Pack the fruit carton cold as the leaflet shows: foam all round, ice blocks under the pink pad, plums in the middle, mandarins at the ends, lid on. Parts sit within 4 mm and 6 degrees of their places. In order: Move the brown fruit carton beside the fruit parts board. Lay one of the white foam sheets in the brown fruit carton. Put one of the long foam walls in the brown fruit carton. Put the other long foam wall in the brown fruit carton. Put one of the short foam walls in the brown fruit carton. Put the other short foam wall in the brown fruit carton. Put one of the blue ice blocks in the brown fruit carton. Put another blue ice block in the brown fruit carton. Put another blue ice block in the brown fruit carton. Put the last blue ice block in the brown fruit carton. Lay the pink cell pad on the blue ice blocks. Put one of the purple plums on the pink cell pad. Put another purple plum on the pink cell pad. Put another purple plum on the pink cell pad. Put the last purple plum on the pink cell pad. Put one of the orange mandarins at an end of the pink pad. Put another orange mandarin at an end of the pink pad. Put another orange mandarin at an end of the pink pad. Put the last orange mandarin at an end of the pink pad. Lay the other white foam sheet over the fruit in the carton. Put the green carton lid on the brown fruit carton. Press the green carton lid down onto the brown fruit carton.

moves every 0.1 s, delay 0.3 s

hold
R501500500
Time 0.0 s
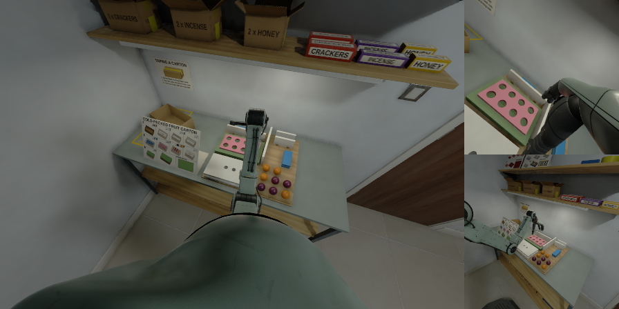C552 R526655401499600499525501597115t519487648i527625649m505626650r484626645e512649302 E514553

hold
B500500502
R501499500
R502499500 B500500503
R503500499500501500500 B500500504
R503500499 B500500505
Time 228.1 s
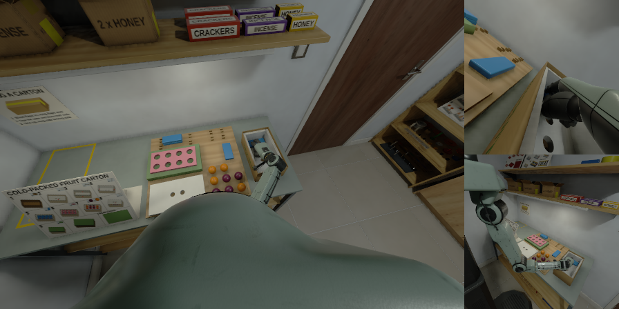C557 R540713386493597525478474594033t527593615i530644641m508648644r487549580e511662270 E488557

R502506498t505499500m500494505
R503506497t506502497m506492505
R503506497t506504495m510489505
R503505497m510487504
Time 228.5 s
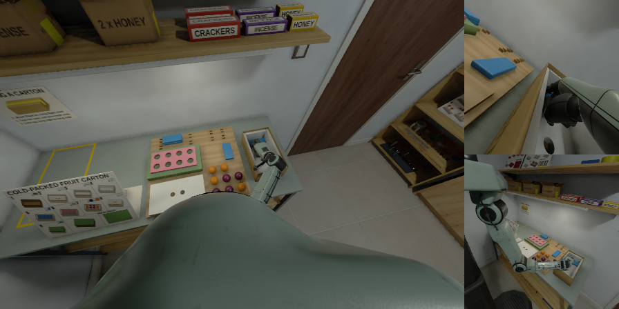C557 R540712387493597525477474594036t525591618i529643641m499648645r487549580e511662270 E488557

Rt501502499m510488504
R499504498
Rm502488504
R498503498m495489503
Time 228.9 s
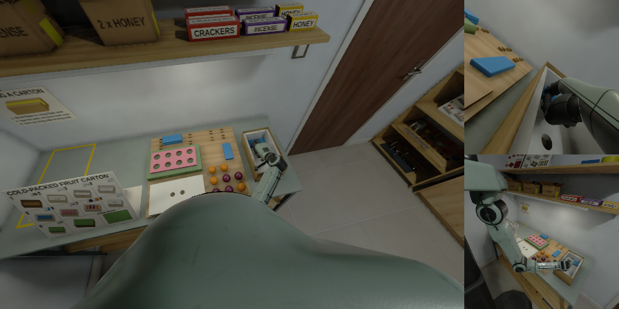C557 R541712386493597525478474594034t532594614i529643641m507650646r487549580e511662270 E488557

R499503498t496500499m490489503
R499503499t494499500m490489503
R500502499t494498501m490490503
R501502499t496498502m492492503
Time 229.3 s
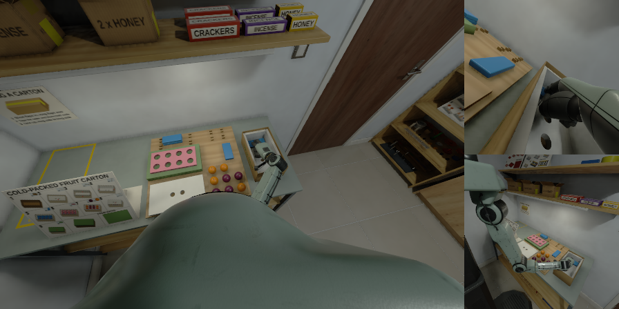C557 R541712386493597525478474594032t532594615i529643641m510647646r487549580e511662270 E488557

R501501499t498498502m496496503
R501500500t498497503m503499503
R501500500t500498502m510502501
R500499500t505500500m510505499
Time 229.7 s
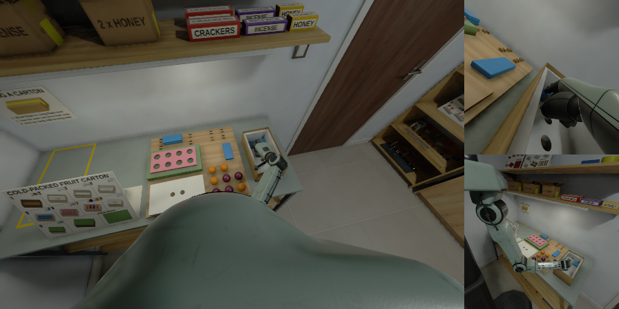C557 R541711385493597524477475594032t526592615i529643641m500643646r487549580e511662270 E488557

R500495500t507502497m510507496
R500492500t506503496m508506495
R500494500m499501498
Rt501501499m494498501
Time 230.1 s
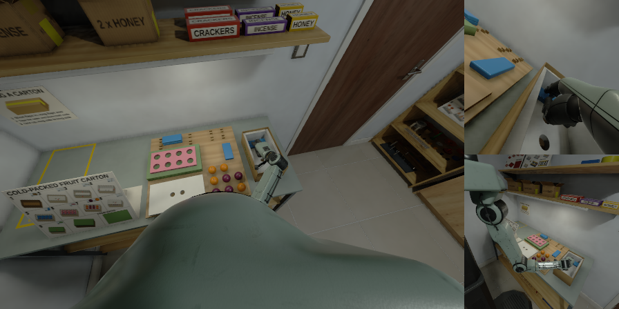C557 R541711385493597523478476594034t526591618i529643641m507646648r487549580e511662270 E488557

Rt500500501m493496502
R500500500t500500501
R500499500
R500495499t496501498
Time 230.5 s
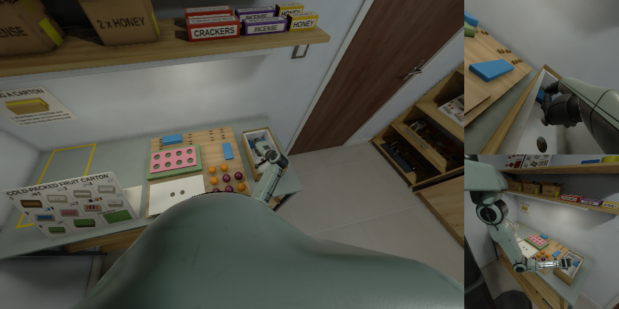C557 R541708385493597522478477595033t532594614i529643641m509649645r487549580e511661270 E488557

R500490499t494500500
R500484500t494499501
R500478500t496498502
R500472501498501499500t497497503
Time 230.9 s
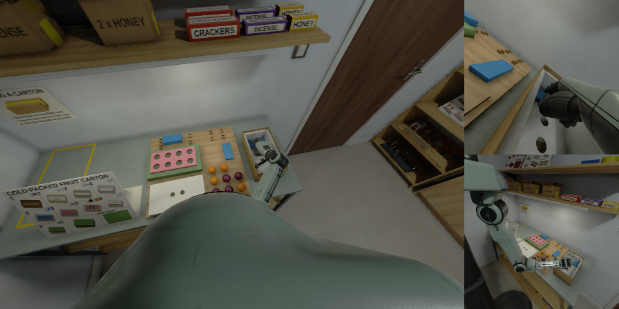C557 R541708385493597522478477595032t531594615i529643641m506647646r487549580e511662270 E488557

R500468501496502499500t498497503
R500467502494503499500t500498502
R501468502493504499500t505500500
R502473502493504499500t508502497
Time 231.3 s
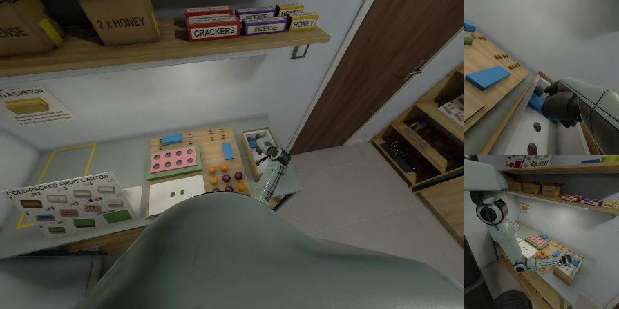C557 R541698385494598521478478595033t525592616i529643641m506647646r487549580e511661271 E488557

R502478502494503499500t506503496
R501484501495502499500
R501489501497502499500t501501499
hold
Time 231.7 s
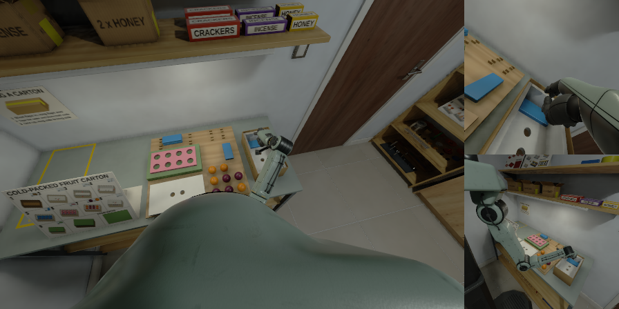C557 R542685385497599513483487598034t528591617i529643641m506647646r487549580e513659276 E488557

hold
R500500500t499496504i500495502m500493502
R498499500500501500500t494448531i501463509m503460505
R495499501499504501500t490424534i502464509m503461505
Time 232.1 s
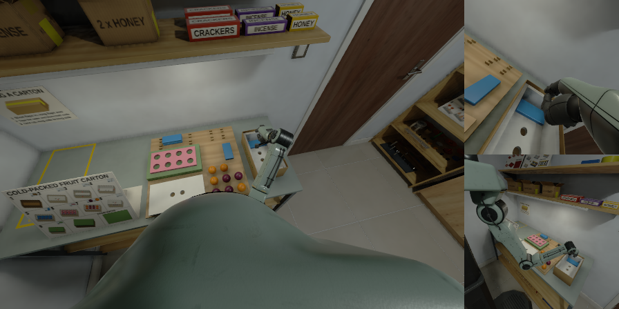C557 R542680385498600508486492599032t532594615i529643641m506647646r487549580e514658280 E488557

R492499501499507501500m502470501
R489499501500509500500t495464506i500489500m500489499
R486499501500511500500t496480500
R483499502499514500500t496489499
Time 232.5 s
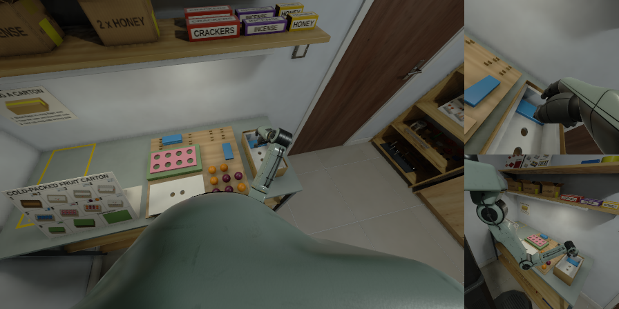C557 R541679386498600507489493599041t528554643i531613650m508614651r487549580e514658280 E488557

R481499503499516500500
R480499502499517500500
R480499502499518500500t500499500
R480499502499518500500
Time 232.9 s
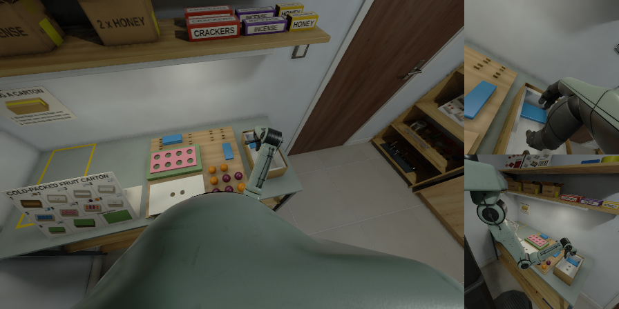C557 R535679386499600507506493600072t521512649i531602650m508604650r487549580e509659278 E488557

R481498503499517501500
R481498503499517501500
R481499503499517500500
R480499503499517500500
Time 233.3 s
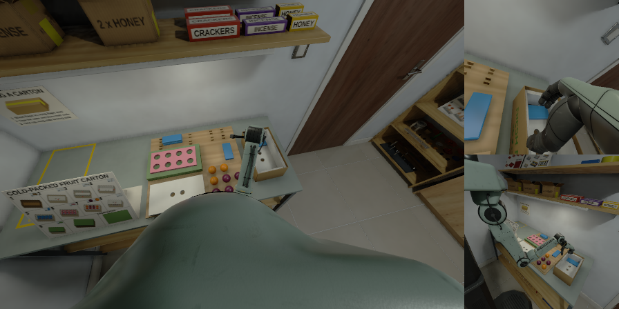C557 R527679387500600505533495594074t519509649i531602650m508603650r487549580e503660277 E488557

R479498503499518500500
R479499503498518500500
R479499503498517501500
R480500503499517501500
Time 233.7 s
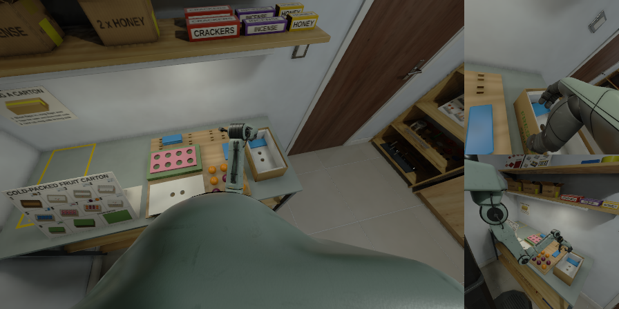C557 R518678388500600504557496582074t520509649i531602650m508603650r487549580e499659280 E488557

R481504504499517500500
R480510504499517500500
R479517505499518500500
R480524506499518500500
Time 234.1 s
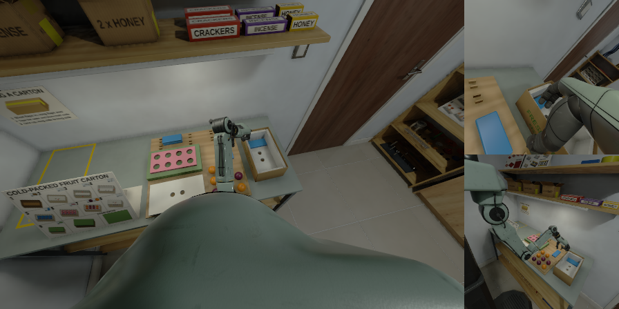C557 R509678389500600503577498563074t520509649i531602650m508603650r487549580e493657287 E488557

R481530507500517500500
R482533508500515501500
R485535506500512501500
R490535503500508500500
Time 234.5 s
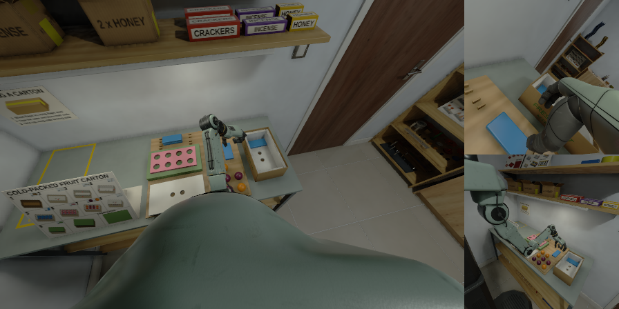C557 R500685391501600501592499540074t520509649i531602650m508603650r487549580e487653294 E488557

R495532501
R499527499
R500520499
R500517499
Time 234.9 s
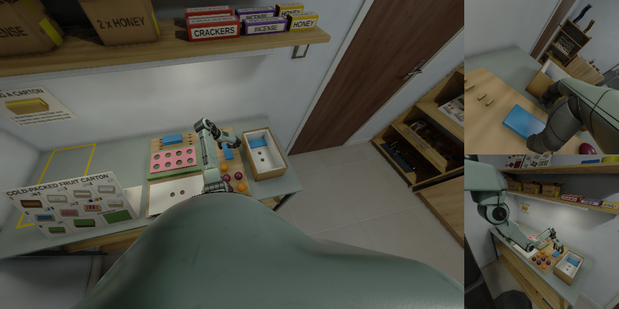C557 R494700393501600501598499522074t520509649i531602650m508603650r487549580e483649299 E488557

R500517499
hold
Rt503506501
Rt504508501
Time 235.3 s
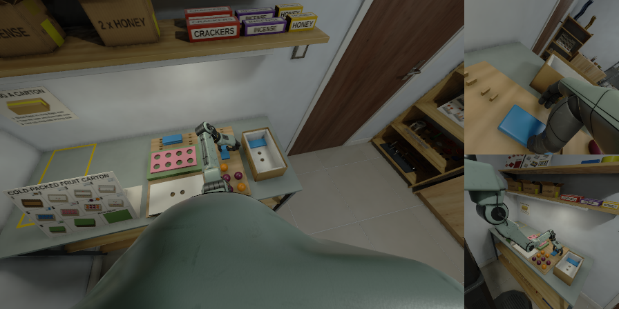C557 R493706396499600502598501521075t518508648i531602650m508603650r487549580e483649302 E488557

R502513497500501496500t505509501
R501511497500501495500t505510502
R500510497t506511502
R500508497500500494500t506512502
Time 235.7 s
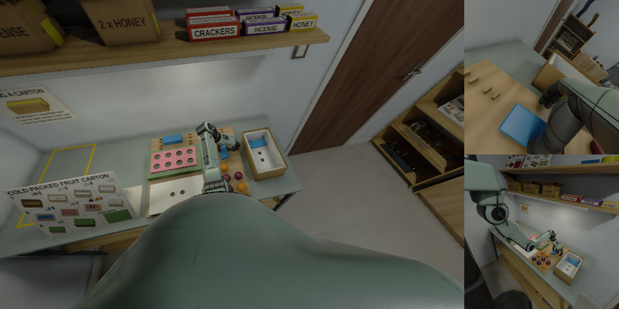C557 R493707395497600501598503522080t517504648i531602650m508603650r487549580e484649301 E488557

R500506497499500494500t506512501
R498503498500500494500t506511500
R496501498t505510500
R495499497500500496500
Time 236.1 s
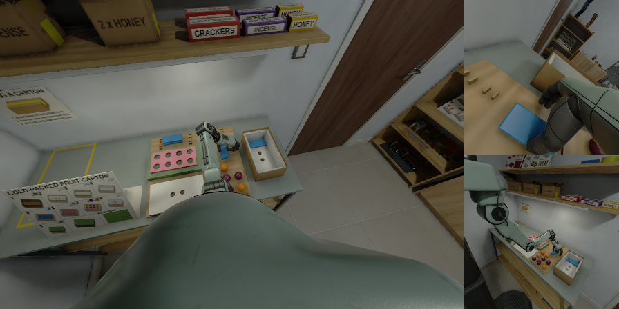C557 R493706395498600501598502521077t518506649i531602650m508603650r487549580e483649301 E488557

R496497497t504503500
R497498499t502500500
Rt498494500
R500499500t496493500
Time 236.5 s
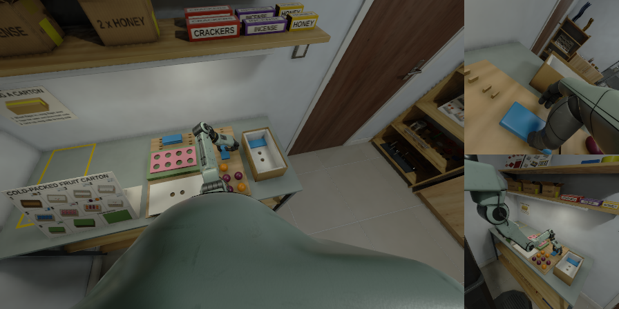C557 R491705393502600501598498521067t522516649i531602650m508603650r487549580e482649300 E488557

Rt496494500
hold
hold
R497500501
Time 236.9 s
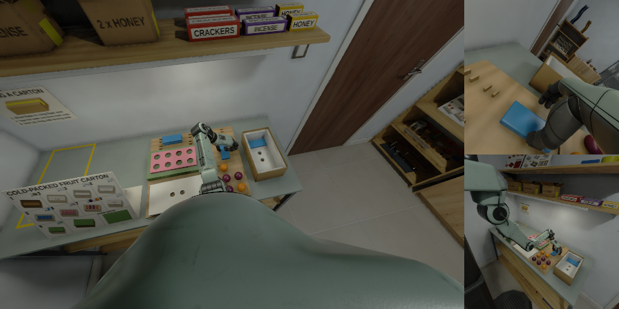C557 R491705392504600501598496521071t522513649i531602650m508603650r487549580e481649299 E488557

R494500502500500501500
R493502503501500502500t500499500
R494505503501500503500
R497508501
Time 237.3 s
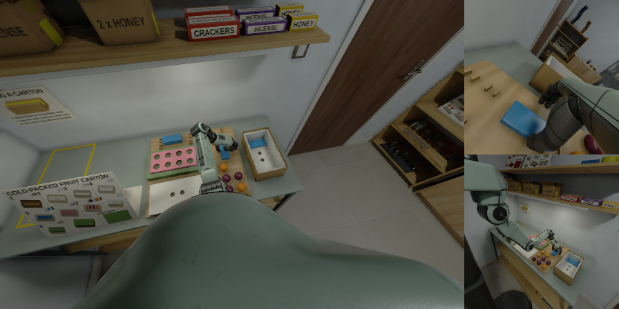C557 R490705393503600501598496521073t520510649i531602650m508603650r487549580e481649300 E488557

R499509500
R500509499
R500507500
R500504500
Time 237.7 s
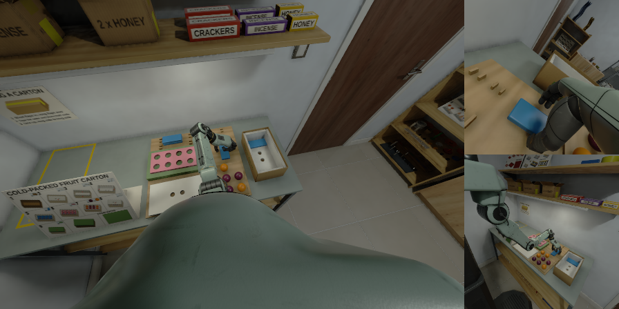C557 R488707394501600502598499521074t520510649i531602650m508603650r487549580e481648300 E488557

hold
hold
Rt500502500i500496501m500496500
Rt500505500i500492501m500493500
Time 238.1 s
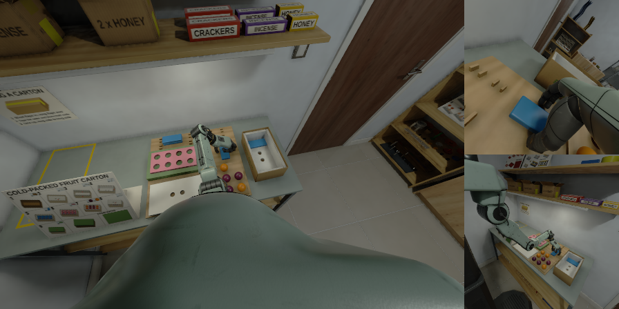C557 R488710394501600502598499521074t520510649i531602650m508603650r487549580e481648300 E488557

Rt500509500i500489500m500490500
Rt500510500i500496500m500495500
Rt500503500i500496500m500495500
Rt500498500i500499500m500499500
Rt500507499i500493499m500494499r500500499
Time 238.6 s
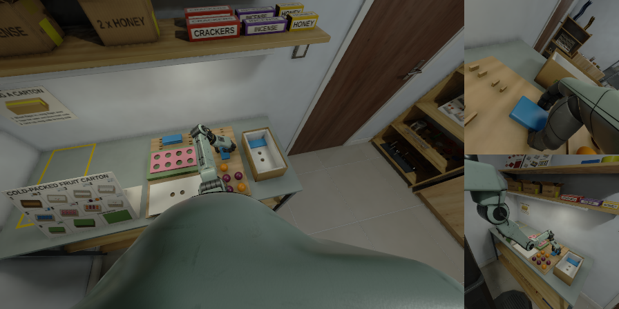C557 R488710394501600502598499521059t520516649i531593650m508595650r487549580e481648300 E488557

Rt501521496i499487498m500489497r500500496
Rt502531493i499484497m499485496
Rt502524495i499487498m499489497r500500496
Rt501519497i499488498m500489498r500500497
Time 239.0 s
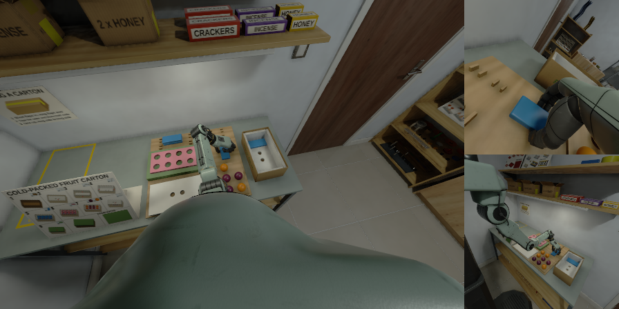C557 R488710394501600502598499521053t520519649i531590650m508591650r487549579e481648300 E488557

Rt501514498i499490499m500492499r500500497
Rt501510499i499492499m500494499r500501497
Rt500508499i500494499m500496499r500501497
Rt500506499i500495499m500497499r500501497
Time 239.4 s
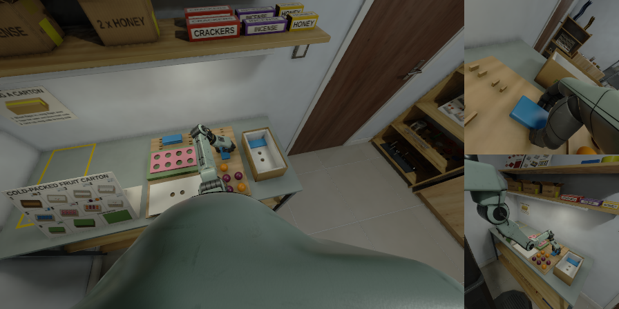C557 R488710394501600502598499521050t520520649i531590650m508590650r487549574e481648300 E488557

R500498500t500504500i500497500m500498500r500501498
R500493500t501504500m500499500r500501500
R500485500t501504500r500500502
R500478500r500499503
